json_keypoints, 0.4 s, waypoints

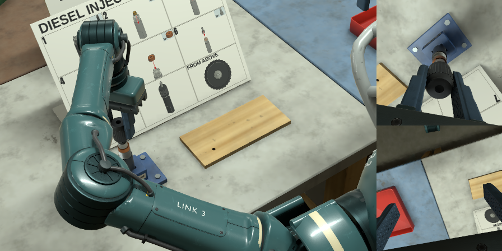R 327 -131 367, 0 0 -100, 0 100 0, 110. L 481 332 154, 0 0 -100, 75 66 0, 30. Base. Camera -317 545 978, 64 -28 -71, -47 -88 -7
{"right": {"points": [327.0, -131.4, 487.1, 327.0, -196.4, 367.1, 327.0, -66.4, 367.1]}, "left": {"points": [480.9, 332.1, 274.0, 499.6, 348.7, 154.0, 462.3, 315.5, 154.0]}, "base": [0.0, 0.0, 0.000]}

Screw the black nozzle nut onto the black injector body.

{"right": {"points": [326.9, -131.4, 487.1, 326.9, -196.4, 367.1, 326.9, -66.4, 367.1]}, "left": {"points": [480.4, 332.6, 261.4, 497.2, 347.5, 141.4, 463.6, 317.6, 141.4]}, "base": [-0.1, 0.0, 0.000]}
